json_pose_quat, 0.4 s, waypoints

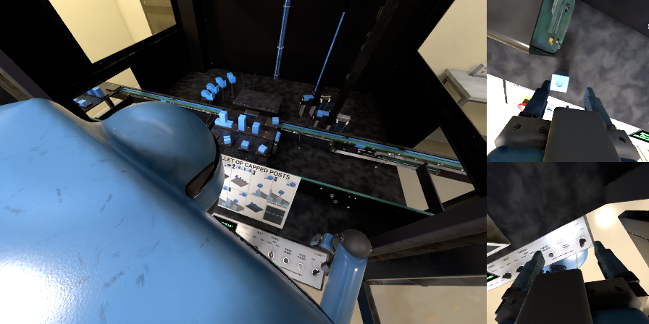R 406 -67 113, 8 3 -100, 26 -97 0, 94. L 23 769 103, 16 14 -98, 69 -73 1, 64. Base. Head 51 53. Camera 77 58 854, 38 47 -80, 77 -63 0
{"right": {"position": [0.406, -0.067, 0.113], "rotation": [0.007, -0.991, -0.130, -0.043], "gripper": 0.094}, "left": {"position": [0.023, 0.769, 0.103], "rotation": [0.037, -0.924, -0.368, -0.101], "gripper": 0.064}, "base": [0.000, 0.000, 0.000], "head": [0.884, 0.923]}

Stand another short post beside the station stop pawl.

{"right": {"position": [0.407, -0.067, 0.113], "rotation": [0.007, -0.991, -0.127, -0.043]}, "left": {"position": [0.009, 0.781, 0.092], "rotation": [0.031, -0.927, -0.365, -0.082]}, "head": [0.877, 0.923]}
